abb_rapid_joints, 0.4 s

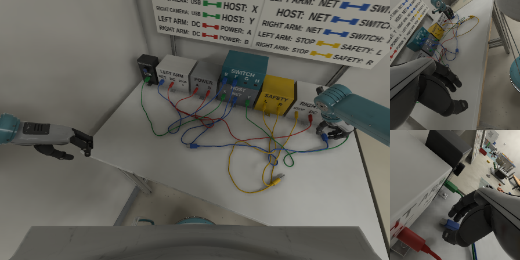R joints 56 57 -65 78 39 -96 133, 469 -529 26, 11 -4 -99, -34 -94 1, 28, tips 15 25 124, 24 68 125, 7 68 126. L joints 65 99 -74 128 113 -48 -49, 317 332 152, 0 0 -100, -42 91 0, 28, tips 15 -25 124, 24 -68 126, 7 -68 125. Torso joints 352. Base. Head 0 55. Camera 125 0 547, 57 0 -82, 0 -100 0
T_ROB_R: MoveAbsJ [55.6,56.5,-65.2,77.9,39.0,-96.4,132.8], vmax, fine, tool0;
T_ROB_R: g_MoveTo 28.1;
T_ROB_R: Set_thumb [14.6,25.3,123.9];
T_ROB_R: Set_index [24.0,68.3,125.3];
T_ROB_R: Set_middle [6.7,68.5,125.5];
T_ROB_L: MoveAbsJ [64.6,99.0,-74.1,127.6,112.6,-47.8,-49.1], vmax, fine, tool0;
T_ROB_L: g_MoveTo 28.4;
T_ROB_L: Set_thumb [15.1,-25.0,124.5];
T_ROB_L: Set_index [24.0,-68.4,125.8];
T_ROB_L: Set_middle [6.5,-68.4,125.1];
Set_torso [352.1];
Set_base [0.0,0.0,0.0];
Set_head [0.1,55.3];

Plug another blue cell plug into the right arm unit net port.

T_ROB_R: MoveAbsJ [56.7,58.8,-66.4,82.8,40.1,-96.5,120.9], vmax, fine, tool0;
T_ROB_R: g_MoveTo 28.5;
T_ROB_R: Set_thumb [14.4,25.0,123.8];
T_ROB_R: Set_index [23.9,69.0,125.1];
T_ROB_R: Set_middle [6.7,69.1,125.0];
T_ROB_L: g_MoveTo 28.8;
T_ROB_L: Set_thumb [15.2,-24.6,124.4];
T_ROB_L: Set_middle [6.3,-68.7,125.1];
Set_base [-0.1,0.0,0.0];
